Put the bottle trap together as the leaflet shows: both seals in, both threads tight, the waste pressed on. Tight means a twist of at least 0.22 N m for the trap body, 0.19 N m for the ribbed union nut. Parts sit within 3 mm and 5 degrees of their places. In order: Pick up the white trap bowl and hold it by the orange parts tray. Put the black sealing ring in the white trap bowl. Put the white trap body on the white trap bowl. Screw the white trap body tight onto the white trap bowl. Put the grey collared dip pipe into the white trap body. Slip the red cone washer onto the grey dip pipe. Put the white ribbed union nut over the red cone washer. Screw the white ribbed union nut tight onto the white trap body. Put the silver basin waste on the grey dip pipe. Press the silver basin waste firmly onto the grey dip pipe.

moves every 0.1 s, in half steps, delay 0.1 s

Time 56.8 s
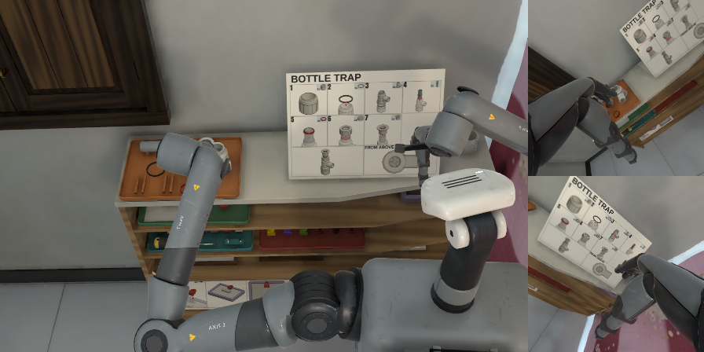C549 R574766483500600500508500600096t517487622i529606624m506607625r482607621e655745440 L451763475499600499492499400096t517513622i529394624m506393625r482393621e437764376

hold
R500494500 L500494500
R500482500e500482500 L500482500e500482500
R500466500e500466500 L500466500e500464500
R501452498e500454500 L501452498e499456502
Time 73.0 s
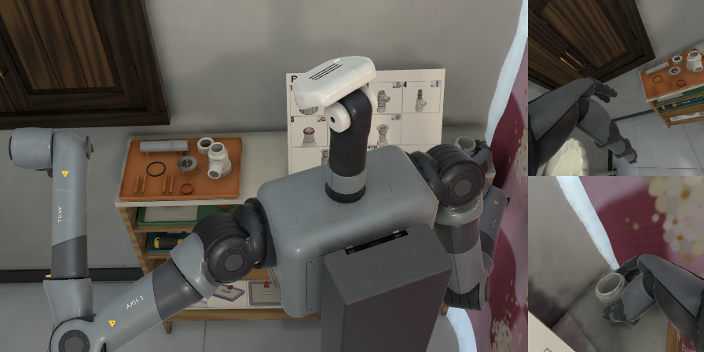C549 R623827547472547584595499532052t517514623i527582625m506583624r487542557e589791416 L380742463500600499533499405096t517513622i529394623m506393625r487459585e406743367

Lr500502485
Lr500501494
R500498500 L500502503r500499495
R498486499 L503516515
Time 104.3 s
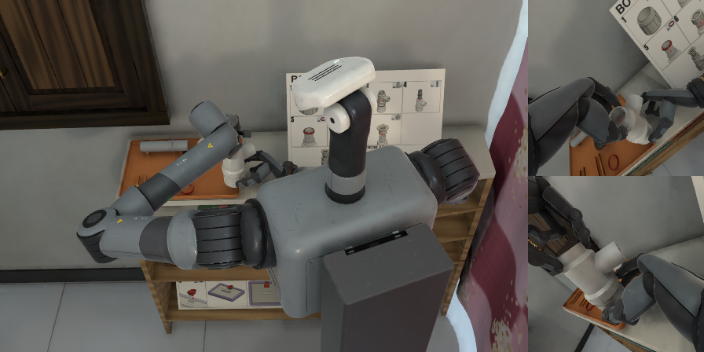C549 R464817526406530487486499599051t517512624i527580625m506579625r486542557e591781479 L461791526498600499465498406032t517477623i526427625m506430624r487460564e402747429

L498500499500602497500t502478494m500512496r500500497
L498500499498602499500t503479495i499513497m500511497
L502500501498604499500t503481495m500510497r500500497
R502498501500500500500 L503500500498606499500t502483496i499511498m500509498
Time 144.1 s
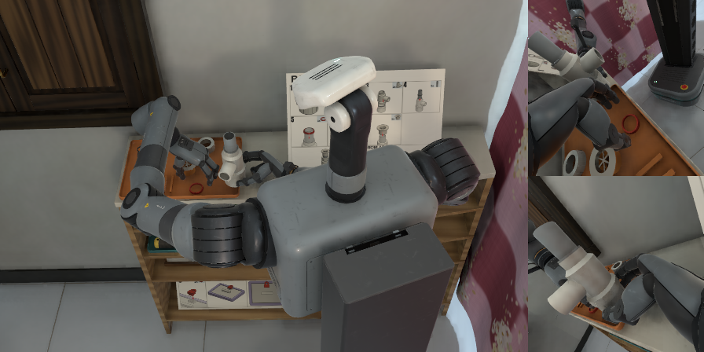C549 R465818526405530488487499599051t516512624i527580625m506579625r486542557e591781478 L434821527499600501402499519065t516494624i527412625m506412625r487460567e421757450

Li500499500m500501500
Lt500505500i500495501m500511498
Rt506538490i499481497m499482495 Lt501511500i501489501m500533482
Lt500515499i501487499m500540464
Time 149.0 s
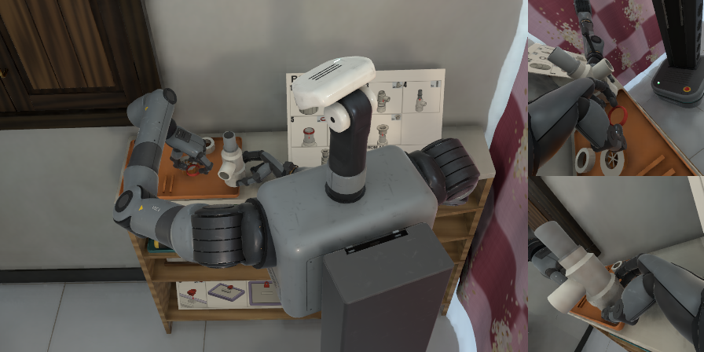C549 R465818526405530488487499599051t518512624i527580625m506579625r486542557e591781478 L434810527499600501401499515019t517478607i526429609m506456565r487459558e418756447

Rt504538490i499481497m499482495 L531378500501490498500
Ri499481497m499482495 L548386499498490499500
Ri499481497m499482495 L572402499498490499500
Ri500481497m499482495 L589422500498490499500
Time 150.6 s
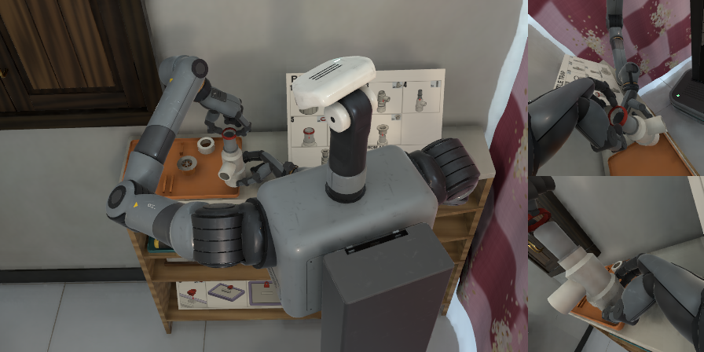C549 R465818526405530488487499599051t517512624i527580625m506579625r486542557e591781478 L461779527499600501400499502019t517478607i526429609m506456565r487459558e415751448

Ri500481497m499482495 L496508505494500500500
Ri500481497m499482495
Ri500481497m499482495
Ri500481497m499482495 L500500500
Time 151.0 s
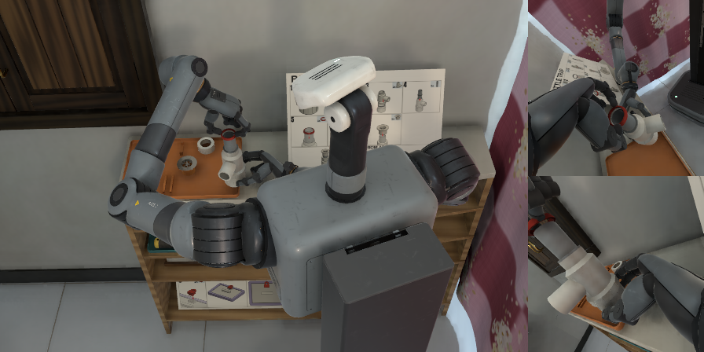C549 R465818526405530488487499599051t517512624i527580625m506579625r486542557e591781478 L461780527499600498400499502019t517478607i526429609m506456565r487459558e416751449

Ri500481497m499482495
Ri500481497m499482495
Ri500481497m499482495 L499502502
Ri500481497m499482495 L499504502
Ri500481497m499482495 L500506500
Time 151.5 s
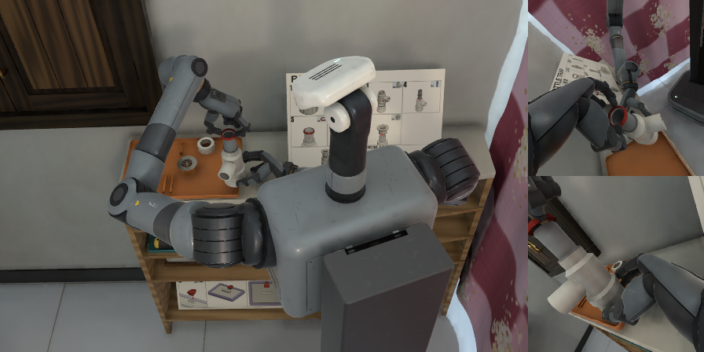C549 R465818526405530488487499599051t517512624i527580625m506579625r486542557e591781478 L460781528499600498400499502019t517478607i526429609m506456565r487459558e416751449

Ri500481497m499482495 L500510500
Ri500481497m499482495 L500510500
Ri500481497m499482495 L502510501
Ri500481497m499482495 L502510501
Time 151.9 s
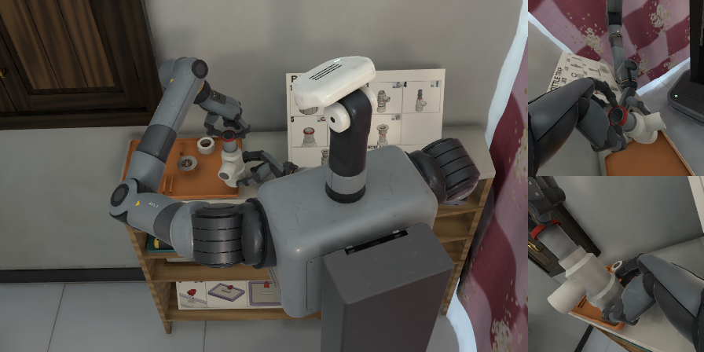C549 R465818526405530488487499599051t517512624i527580625m506579625r486542557e591781478 L460783528499600498400499502019t517478607i526429609m506456565r487459558e416751449

Ri500481497m499482495 L500510500t502496499r500499500
Ri500481497m499482495 L498510499
Ri500481497m499482495 L500510500
Ri500481497m499482495 L500510500
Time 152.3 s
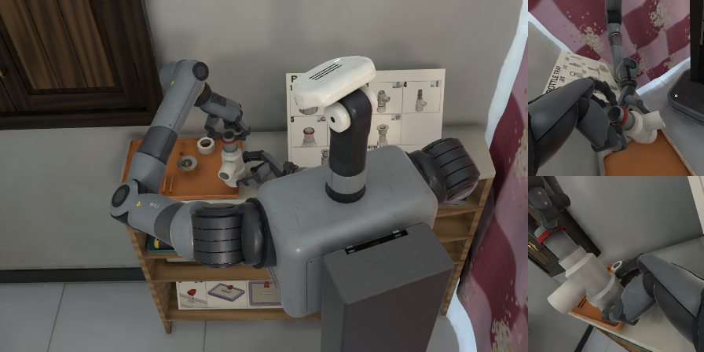C549 R465818526405530488487499599051t517512624i527580625m506579625r486542557e591781478 L460785528499600498400499502019t517478607i526429609m506456565r487458558e417752449

Ri500481497m499482495 L501508498
Ri500481497m499482495
Ri500481497m499482495
Ri500481497m499482495 L500498500
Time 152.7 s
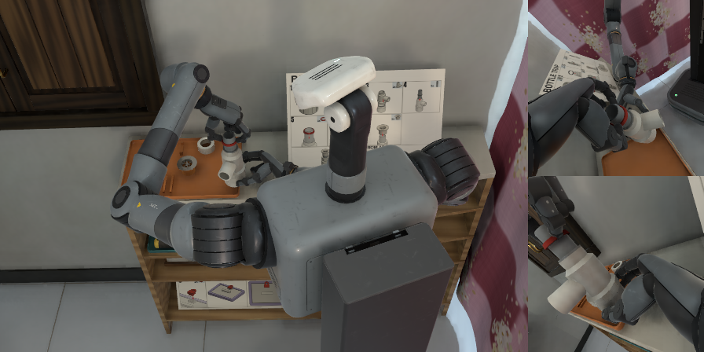C549 R465818526405530488487499599051t517512624i527580625m506579625r486542557e591781478 L460787528499600498400499502019t518478608i526429609m506456565r487458558e417753448

Ri500481497m499482495
Rt504538490i500481497m499482495 Lt501498500i500502500
Ri500481497m499482495 Lt500501500i500501500
Ri500481497m499482495 Li500499500
Ri500481497m499482495 Lt500502500i500498500
Ri500481497m499482495 Lt500502500i500497500
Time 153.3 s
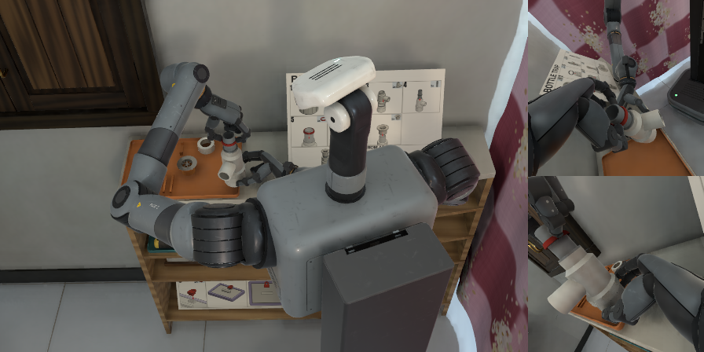C549 R465818526405530488487499599051t517512624i527580625m506579625r486542557e591781478 L460786528499600498400499502020t518479608i526429609m506456565r487458558e417753449

Ri500481497m499482495 Lt500504500i501496500m500500502r500500501
Ri500481497m499482495 Lt500506501i501494501m500500505r500501504
Ri500481497m499482495 Lm500500506r500502506
Ri500481497m499482495 Lm500500506r500502506
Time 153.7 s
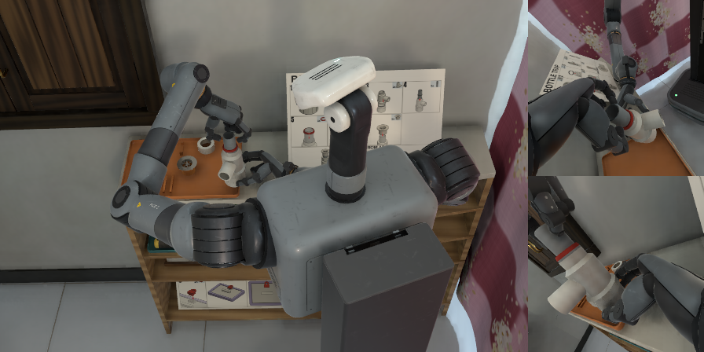C549 R465818526405530488487499599051t517512624i527580625m506579625r486542557e591781478 L460786528499600498400499502026t518483608i527424609m506456567r487458560e417753449

Ri500481497m499482495 Lm500500505r500501504
Ri500481497m499482495 L500490500m500500503
Ri500481497m499482495 L500470500m500500503r500500501
Ri500481497m499482495 L495458509501494498500r500500501
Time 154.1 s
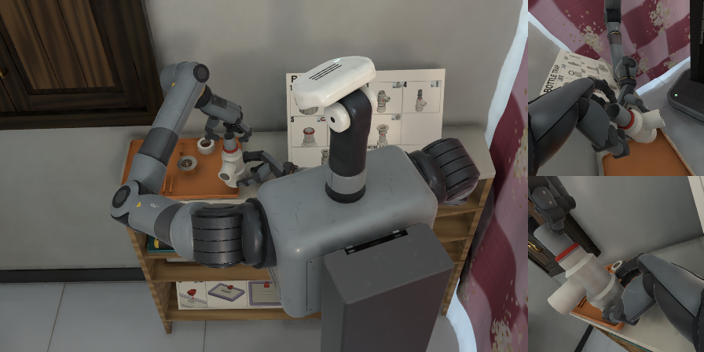C549 R465818526405530488487499599051t516512624i527580625m506579625r486542557e591781478 L460786528499600498400499502030t518486609i527421610m506456574r487460566e417752449

Ri500481497m499482495 L486458525504484495500m500500501
Ri500481497m499482495 L471480549505468491500t499503503i500498503
Ri500481497m499482495 L455512572509452487500
Ri500481497m499482495 L447538581511440483500t499505507i500495507
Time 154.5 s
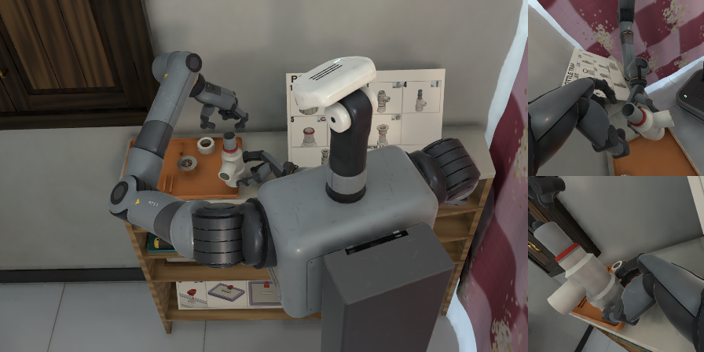C549 R465818526405530488487498599051t516512624i527580625m506579625r486542557e591781478 L456779536504600501401504485033t517487610i527420612m506456575r487460566e417751450

Ri500481497m499482495 L448552574513434482500t500505506i500495506
Rt505538490i500481497m499482495 L451562566513434482500t500504506i500496506
Ri500481497m499482495 L455572559513434482500t500503505i500497505
Ri500481497m499482495 L460582550514438483500
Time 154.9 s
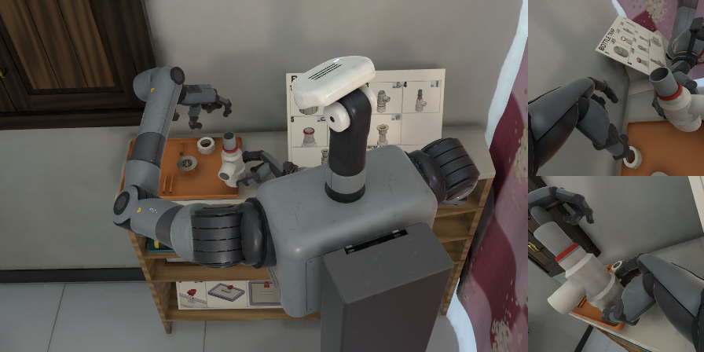C549 R465818526405530488487499599051t516512624i527580625m506579625r486542557e591781478 L445790552514598514421519442041t517493618i527414619m506456575r487460566e419759446

Ri500481497m499482495 L468592541513444485500t501501502i500499502
Ri500481497m499482495 L478586529509456489500t500501501
Ri500481497m499482495 L491566513507474495500
Ri500481497m499482495 L500540503504488498500t500501500
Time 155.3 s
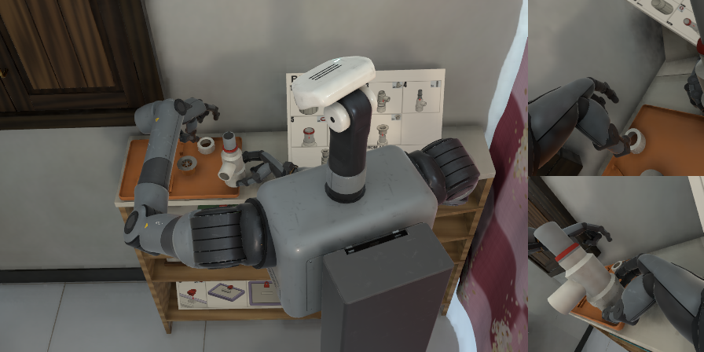C549 R465818526405530488487499599051t517512624i527580625m506579625r486542557e591781478 L439808561517595526449530420044t517495621i527412622m506456575r487460566e423768441

Ri500481497m499482495 L503518500
Ri500481497m499482495
Ri500481497m499482495
Rt505538490i500481497m499482495
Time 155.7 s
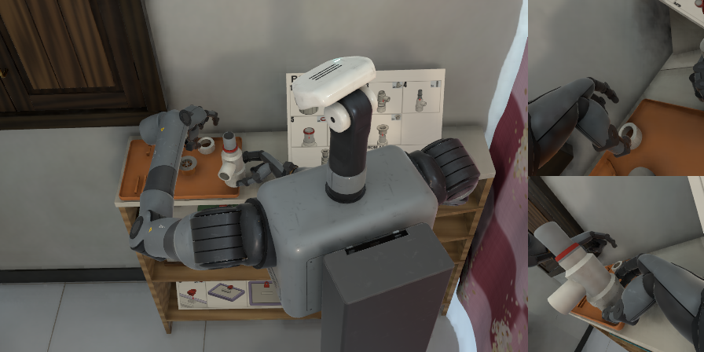C549 R465818526405530488487499599051t517512624i527580625m506579625r486542557e591781478 L439811561516595527451532419044t517495621i527412622m506456575r487460566e424769441

Ri500481497m499482495 Lt500501500i500499500
Ri500481497m499482495 Lt500504502i500494502m500499511
Ri500481497m499482495 Lt500509503i501488503m500485534
Ri500481497m499482495 Lt500513502i501485501m500463546
Ri500481497m499482495 Lt500512500i501492500m500442536
Ri500481497m499482495 Lt500509499i501494499m500456516
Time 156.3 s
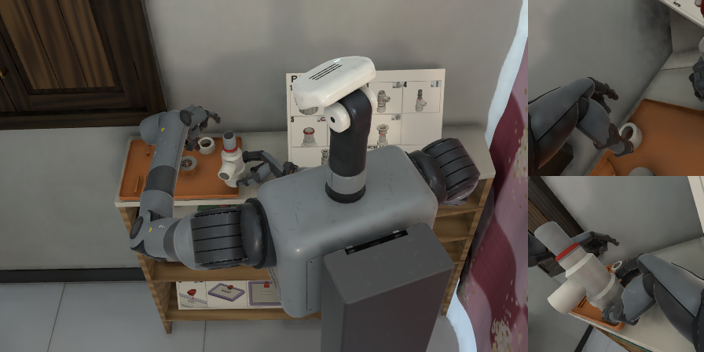C549 R465818526405530488487499599051t517512624i527580625m506579625r486542557e591781478 L439811561516595527451532419066t517504623i528400625m506444609r487460566e424769441

Ri500481497m499482495 Lm500473501
Ri500481497m499482495 Lm500488499
Ri500481497m499482495
Ri500481497m499482495 L500500500t500496501i499506501m500503500
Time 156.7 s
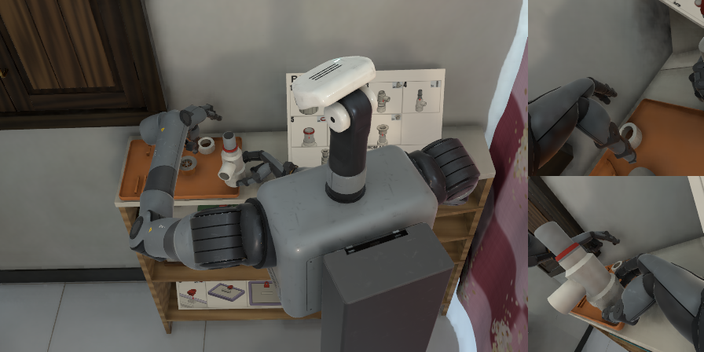C549 R465818526405530488487499599051t517512624i527580625m506579625r486542557e591781478 L439811561516595527451532419096t516513622i529394623m506396624r487460566e424769441

Ri500481497m499482495 L499504504m500505500
Ri500481497m499482495 L499506507t500491502i499508501m500510500
Ri500481497m499482495 L499508507t500492501i499506500m500505500
Ri500481497m499482495 L499506507t500488500i499510500m500509500
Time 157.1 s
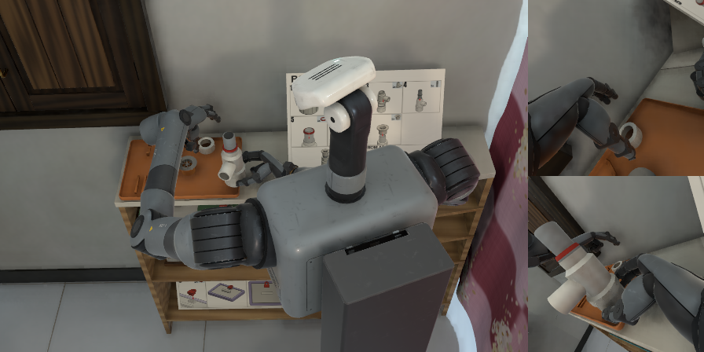C549 R465818526405530488487499599051t517512624i527580625m506579625r486542557e591781478 L439812562516595527451532419091t517508623i528401625m506400624r487460566e425768442

Ri500481497m499482495 L499508507t500493500i500503500m500501500
Ri500481497m499482495 L500508506t500492501i500504501m500506500r500500499
Ri500481497m499482495 L500508506t500498500i500503500m500502500r500500501
Ri500481497m499482495 L502506507t500494500i499509500m500508500
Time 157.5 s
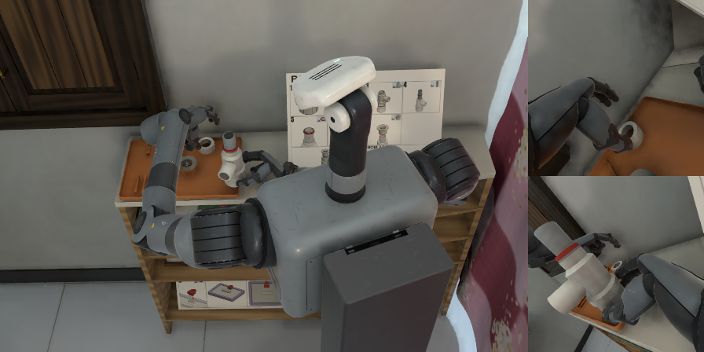C549 R465818526405530488487499599051t517512624i527580625m506579625r486542557e591781478 L439814564516595527451532419071t517496624i528408625m506407625r487460566e426768444

Ri500481497m499482495 L502506507t500492499i499509499m500511500r500500501
Ri500481497m499482495 L499506507t500490500i499511500m500512500
Ri500481497m499482495 L499506507t500490500i499512500m500512500
Ri500481497m499482495 L500506506t500490500i499512500m500512500
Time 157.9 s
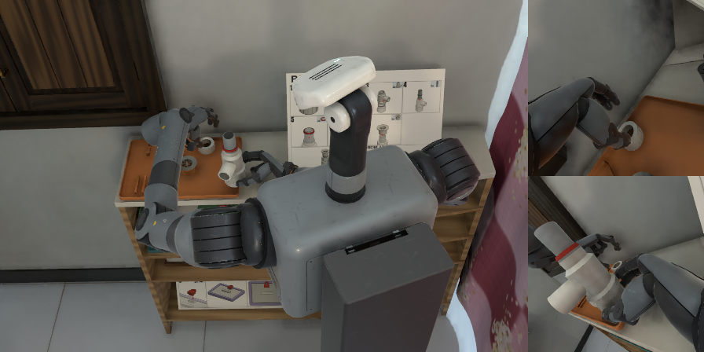C549 R465818526405530488487499599051t517512624i527580625m506579625r486542557e591781478 L439816565516595527451532419050t517487624i527420625m506419625r487460567e427767446

Ri500481497m499482495 L502508504t500491500i499512500m500512500
Ri500481497m499482495 L500514503t500491500i499511500m500512500
Ri500481497m499482495 L502520501t500490500i500505500m500505500
Ri500481497m499482495 L501524498t500496500i500504500m500505500
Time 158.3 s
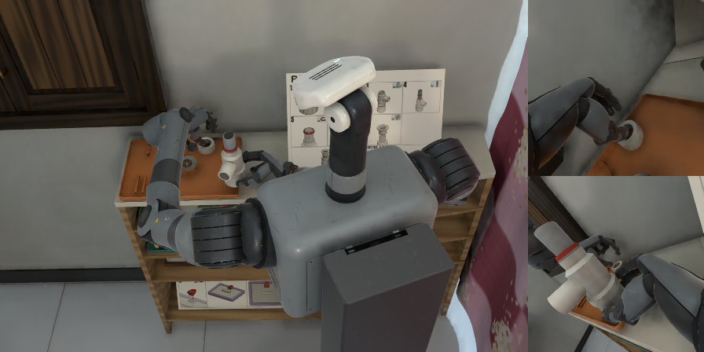C549 R465818526405530488487499599051t517512624i527580625m506579625r486542557e591781478 L439818566516595527451532419028t517477624i525434625m506432625r487460567e429767447

Ri500481497m499482495 L501522498t500496500m500503500
Ri500481497m499482495 L501516496t500498499m500501499
Ri500481497m499482495 L508506488t501491498i500505499m500504499r500500498
Ri500481497m499482495 L511502481t500498500i500501500m500501500r500500499e485510477
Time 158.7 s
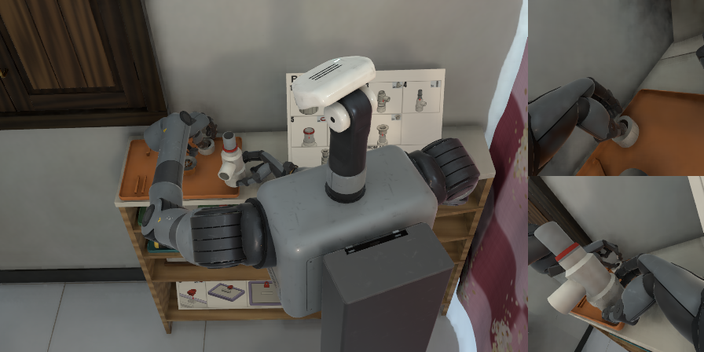C549 R465818526405530488487499599051t517512624i527580625m506579625r486542557e591781478 L440822566516595527451532419017t517471624i525437625m506437624r487460567e430768448

Ri500481497m499482495 L513500479t500494499i500503499m500503499r500500498
Ri500481497m499482495 L513500479t499502501i500498501m500499501r500500501
Ri500481497m499482495 L513500479i500498500
Ri500481497m499482495 L514500480
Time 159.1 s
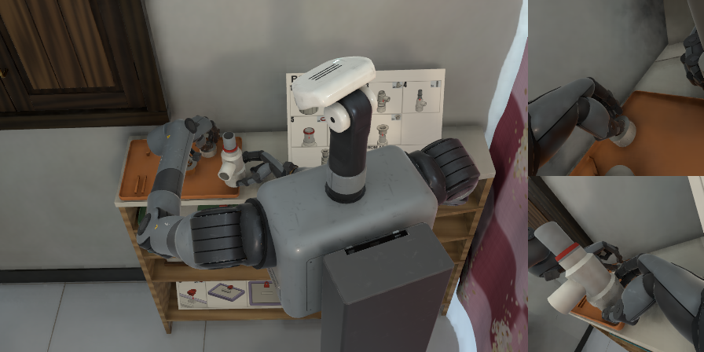C549 R465818526405530488487499599051t517512624i527580625m506579625r486542557e591781478 L442823562516595527451532419010t517466623i525440624m506439624r487460566e427770443

Ri500481497m499482495 L513500482
Ri500481497m499482495 L507492485t500503500i500498500m500498500
Ri500481497m499482495 L501486493496500502500
Ri500481497m499482495 L497482500492500506500t500505500i500495500m500495500
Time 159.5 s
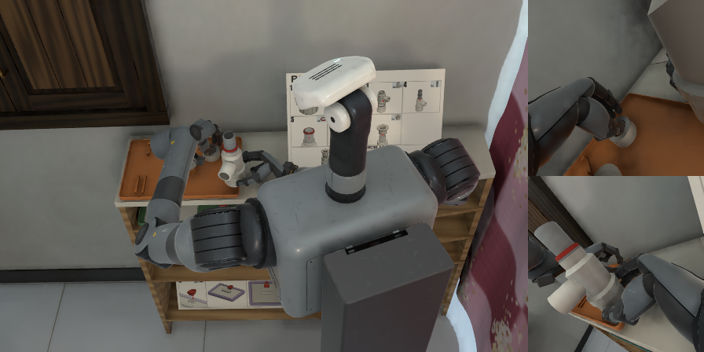C549 R465818526405530488487499599051t517512624i527580625m506579625r486542557e591781478 L444822558516595527451532419015t516469624i525437624m506437625r487460567e426772438

Ri500481497m499482495 L497486503488500508500t500507500i501493500m500493500
Ri500481497m499482495 L496492502484500510500t500504500i500496500m500496500
Ri500481497m499482495 L496494502480500512500t500508500i501493500m500493500
Ri500481497m499482495 L497498500480500512500t500503500i500497500m500497500
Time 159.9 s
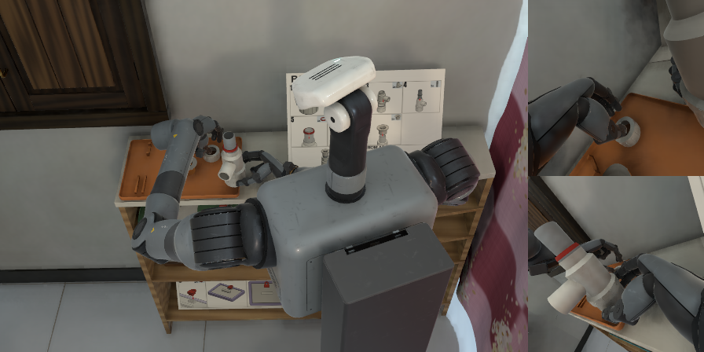C549 R465818526405530488487499599051t517512624i527580625m506579625r486542557e591781478 L444820558511598519450522416028t516475624i526431625m506431625r487460567e425770441

Ri500481497m499482495 L497502500482500511500t500508500i501492500m500492500
Ri500481497m499482495 L499506502482500511500t500502500i500498500m500498500
Ri500481497m499482495 L499506502484500510500t500507500i501493500m500493500
Ri500481497m499482495 L499504502489500507500t500511500i501490500m500490500
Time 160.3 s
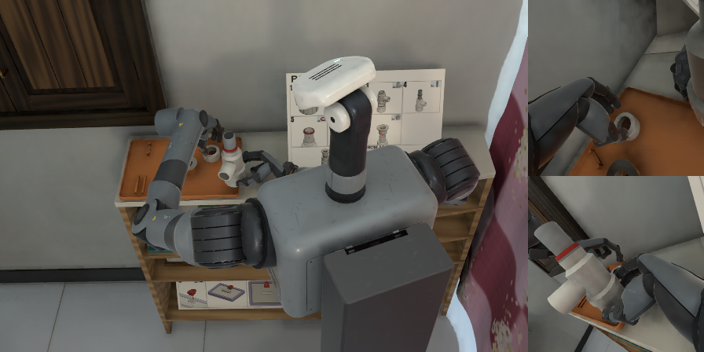C549 R465818526405530488487499599051t517512624i527580625m506579625r486542557e591781478 L442820558502600503449504414040t516481624i526425625m506425625r487460567e427765448

Ri500481497m499482495 L499500502495500503500t501512500i501489500m500489500
Ri500481497m499482495 L498500499
Ri500481497m499482495 Lt500504500
Ri500481497m499482495
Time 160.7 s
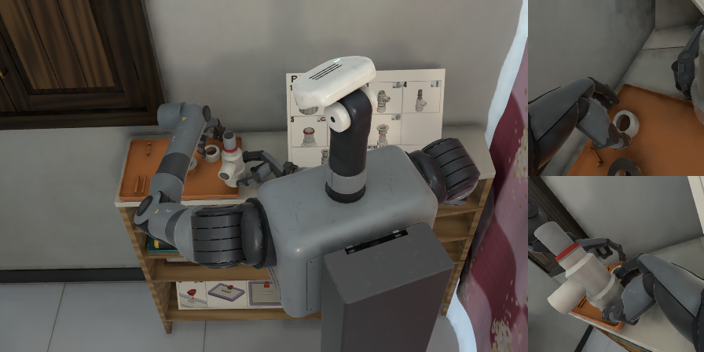C549 R465818526405530488487499599051t517512624i527580625m506579625r486542557e591781478 L442821558499600499449499414062t517493624i527414625m506414625r487460567e427764450

Ri500481497m499482495 L500504497
Ri500481497m499482495 L498516496
Ri500481497m499482495 L497522495
Ri500481497m499482495 L498520496
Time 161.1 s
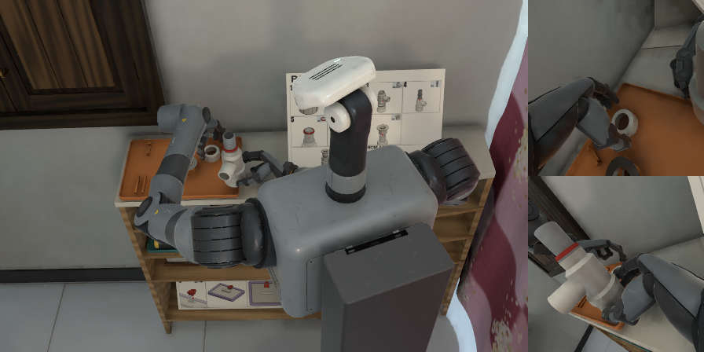C549 R465818526405530488487499599051t517512624i527580625m506579625r486542557e591781478 L442823557499600499449499414064t517494624i527413625m506413625r487460567e428765449

Ri500481497m499482495 L500516497
Ri500481497m499482495 L503512500
Ri500481497m499482495 L502508501
Ri500481497m499482495
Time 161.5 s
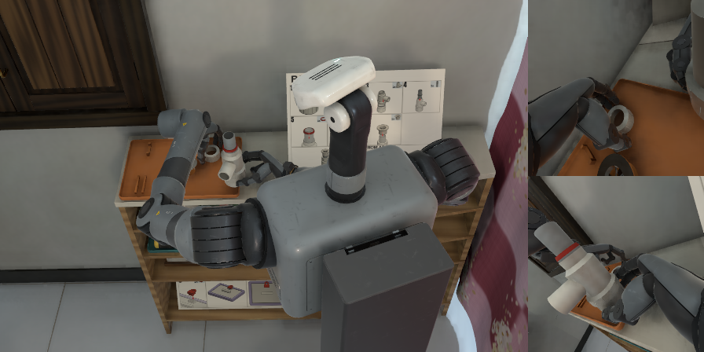C549 R465818526405530488487499599051t517512624i527580625m506579625r486542557e591781478 L442826557499600499449499414064t517494624i527413625m506413625r487460567e429765449

Ri500481497m499482495
Ri500481497m499482495 Lt500497500i500503500m500503500
Ri500481497m499482495 Lt500492500i499509500m500509500
Ri500481497m499482495 Lt500489500i499512500m500512500
Ri500481497m499482495 Lt500489500i499512500m500513500
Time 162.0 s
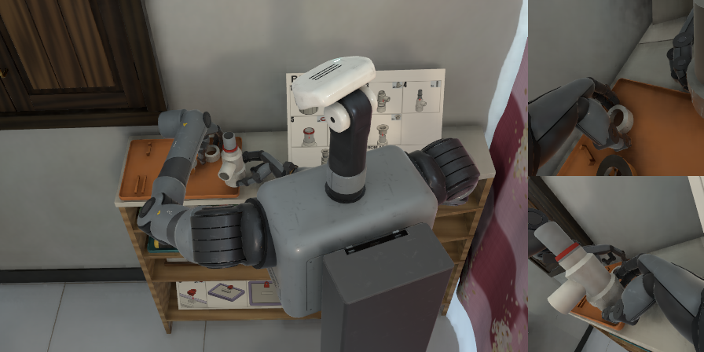C549 R465818526405530488487499599051t517512624i527580625m506579625r486542557e591781478 L442827557499600499449499414058t517491624i527417625m506417625r487460567e429765449

Ri500481497m499482495 Lt500490500i499511500
Ri500481497m499482495 Lt500501500i500500499m500501499
Ri500481497m499482495 Lt501487498i500505499m500506497r500500498
Ri500481497m499482495 Lt503472493i499511497m500512495r500500497
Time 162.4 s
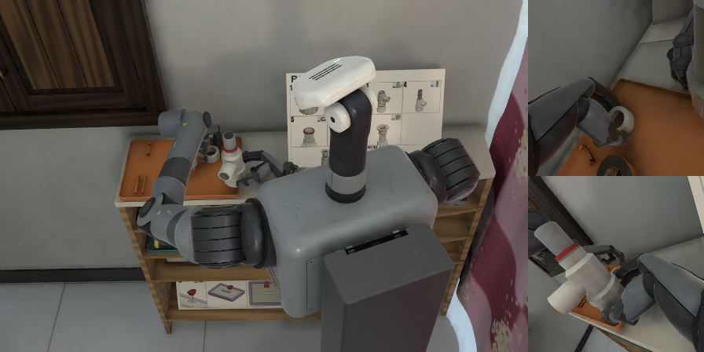C549 R465818526405530488487499599051t517512624i527580625m506579625r486542557e591781478 L442826557499600499449499414045t516487624i526426625m506425625r487460567e429765449

Ri500481497m499482495 Lt504463489i499517496m500517494
Ri500481497m499482495 Lt503465490r500500497
Ri500481497m499482495 Lt503464489i498520495m500520493r500500497
Ri500481497m499482495 Lr500500497
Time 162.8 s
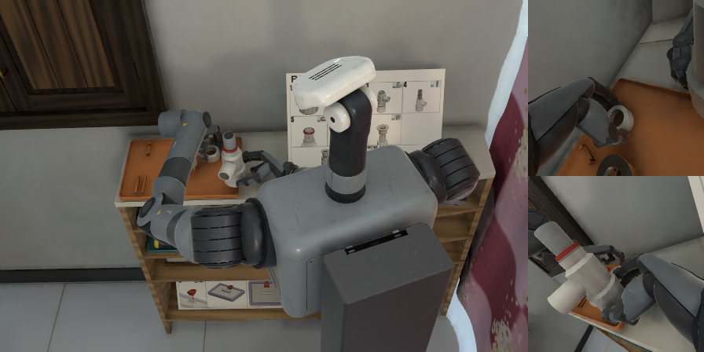C549 R465818526405530488487499599051t517512624i527580625m506579625r486542557e591781478 L442827557499600499449499414041t516483623i526426624m506426624r487460563e429765449

Ri500481497m499482495 Lm500520494r500500497
Ri500481497m499482495 L500496500
Ri500481497m499482495 L500480500t505464489r500499497
Ri500481497m499482495 L500462500500496500500
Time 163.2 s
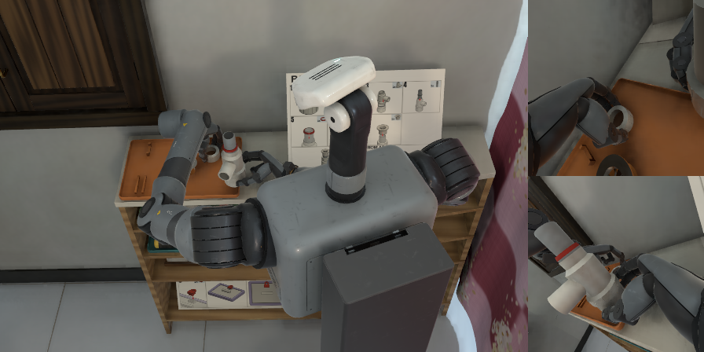C549 R465818526405530488487499599051t517512624i527580625m506579625r486542557e591781478 L442826557499600499449499414041t516483624i526426624m506426625r487460560e429765449

Ri500481497m499482495 L502438494500488500500
Ri500481497m499482495 L505420485500480500500r500499499
Ri500481497m499482495 L511404478500472500500
Ri500481497m499482495 L518398473500464500500
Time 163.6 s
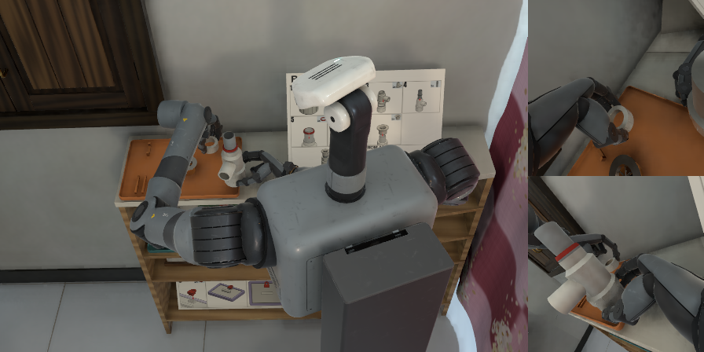C549 R465818526405530488487499599051t517512624i527580625m506579625r486542557e591781478 L442814556499600499456499410041t516483624i526426624m506426625r487459558e424765446

Ri500481497m499482495 L521394466498458499500r500499499
Ri500481497m499482495 L525396458498454499500
Ri500481497m499482495 L529398454498452499500
Ri500481497m499482495 L533406446497452500500
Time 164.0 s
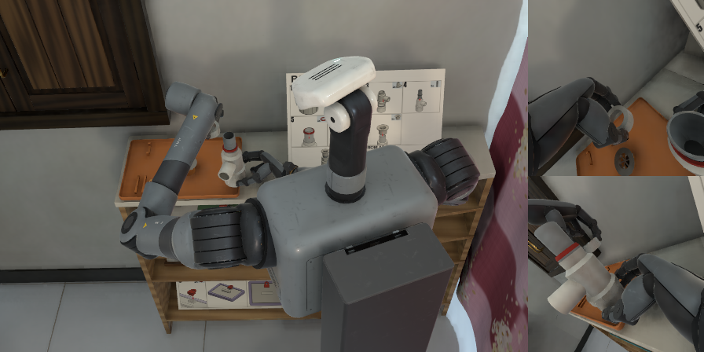C549 R465818526405530488487499599051t517512624i527580625m506579625r486542557e591781479 L447789547500600500490500401040t516483624i526426624m506426625r486457557e420766439

Ri500481497m499482495 L539412439497454500500
Ri500481497m499482495 L544422433498458499500
Ri500481497m499482495 L544452433497466500500
Ri500481497m499482495 L539484439497474500500
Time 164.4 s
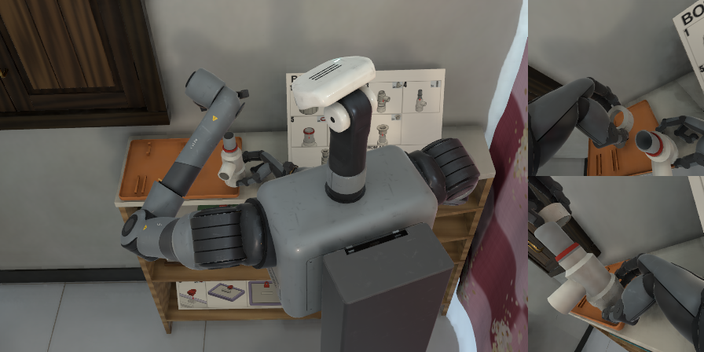C549 R465818526405530488487499599051t517512624i527580625m506579625r486542557e591781478 L455771534501600500523500403040t516483624i526426624m506426625r486457557e421767440

Ri500481497m499482495 L525510461497484500500
Ri500481497m499482495 L511524483
Ri500481497m499482495 L504520498497498500500
Ri500481497m499482495 L502508501
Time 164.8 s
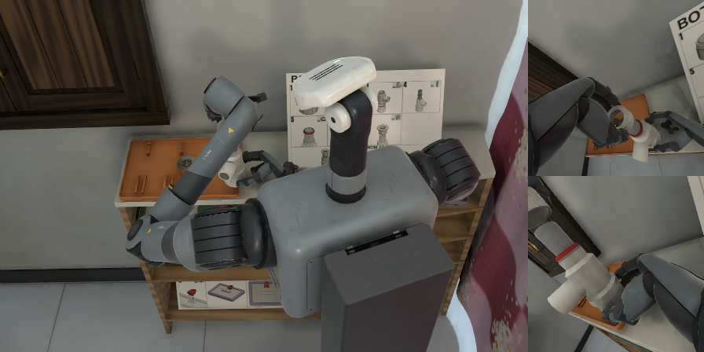C549 R465818526405530488487499599051t517512624i527580625m506579625r486542557e591781478 L460772527501600499532499405040t516483624i526426624m506426625r486457557e423770438

Ri500481497m499482495
Ri500481497m499482495
Ri500481497m499482495
Ri500481497m499482495
Ri500481497m499482495 L500502500
